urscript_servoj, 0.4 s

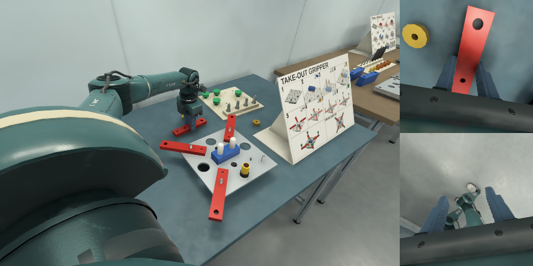R joints 98 97 -94 124 -89 93 -110, 310 -421 167, 0 0 -100, -68 -73 0, 60. L joints 62 65 -71 53 -95 78 -16, 467 584 25, 0 0 -100, -6 -100 0, 31. Torso joints 406. Base. Head 50 40. Camera 84 65 523, 49 59 -64, 76 -64 0
servoj([1.7067, 1.6903, -1.6459, 2.1631, -1.5545, 1.6277, -1.9217]) # right
rq_move(115) # right
servoj([1.0900, 1.1278, -1.2437, 0.9322, -1.6660, 1.3646, -0.2762]) # left
rq_move(182) # left
set_torso([0.406])
set_base([0.000, 0.000, 0.0000])
set_head([0.8710, 0.6986])

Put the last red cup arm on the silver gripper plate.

servoj([1.7065, 1.6910, -1.6463, 2.1627, -1.5547, 1.6270, -1.9228]) # right
servoj([1.1688, 1.1897, -1.2249, 1.1468, -1.6918, 1.4841, -0.2075]) # left
rq_move(255) # left
